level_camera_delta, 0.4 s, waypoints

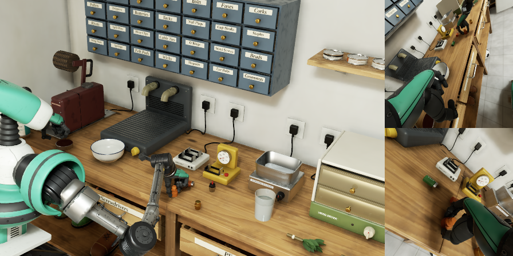R -39 1002 1504, 0 100 0, 54 0 84, 29, tips 15 24 124, 24 68 125, 6 68 125, -10 40 66, -21 39 60. L -533 866 1658, 0 100 0, -98 0 -21, 20, tips 17 -22 107, 17 -71 108, 6 -43 74, -10 -40 66, -21 -39 59. Camera 1018, 2 43 90, 100 -3 0

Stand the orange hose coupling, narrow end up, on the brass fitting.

R500500500500500500495t500501500i500494500m500499500r500500500l500500500 L501501499500500500499t500500500i500501500m500500500r500499499l500500500
